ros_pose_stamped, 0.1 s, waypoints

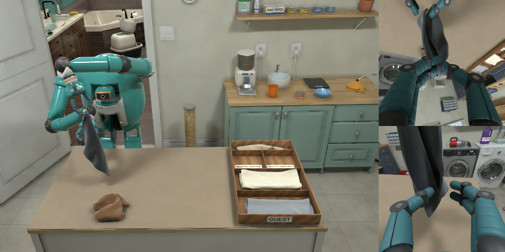R 555 -8 998, 96 17 -22, 17 -98 0, 28, tips 0 -23 146, 12 22 146, -12 22 146. L 587 30 1171, 25 35 -90, -45 87 21, 0, tips 0 5 142, 12 -7 144, -12 -8 145. Base. Camera 2010 551 1878, -87 -3 -48, -2 100 -3
right_pose: {position: {x: 0.5555, y: -0.0077, z: 0.9982}, orientation: {x: -0.779, y: -0.068, z: -0.620, w: 0.055}}
right_gripper: {position: 0.0283}
right_thumb: {thumb_x: 0.0000, thumb_y: -0.0230, thumb_z: 0.1455}
right_index: {index_x: 0.0115, index_y: 0.0223, index_z: 0.1463}
right_middle: {middle_x: -0.0115, middle_y: 0.0224, middle_z: 0.1463}
left_pose: {position: {x: 0.5875, y: 0.0296, z: 1.1708}, orientation: {x: -0.212, y: 0.952, z: 0.147, w: 0.162}}
left_gripper: {position: 0.0000}
left_thumb: {thumb_x: 0.0000, thumb_y: 0.0053, thumb_z: 0.1424}
left_index: {index_x: 0.0115, index_y: -0.0068, index_z: 0.1445}
left_middle: {middle_x: -0.0115, middle_y: -0.0082, middle_z: 0.1451}
base: {forward: 0.0000, left: 0.0000, turn_left: 0.000}

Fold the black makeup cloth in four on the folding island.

right_pose: {position: {x: 0.5599, y: -0.0073, z: 0.9975}, orientation: {x: -0.780, y: -0.067, z: -0.620, w: 0.054}}
right_gripper: {position: 0.0286}
right_thumb: {thumb_x: 0.0000, thumb_y: -0.0224, thumb_z: 0.1453}
right_index: {index_x: 0.0115, index_y: 0.0221, index_z: 0.1467}
right_middle: {middle_x: -0.0115, middle_y: 0.0221, middle_z: 0.1468}
left_pose: {position: {x: 0.5875, y: 0.0297, z: 1.1712}, orientation: {x: -0.213, y: 0.952, z: 0.147, w: 0.162}}
left_thumb: {thumb_x: 0.0000, thumb_y: -0.0105, thumb_z: 0.1333}
left_index: {index_x: 0.0115, index_y: 0.0066, index_z: 0.1380}
left_middle: {middle_x: -0.0115, middle_y: 0.0066, middle_z: 0.1379}
base: {forward: 0.0000, left: -0.0003, turn_left: 0.000}
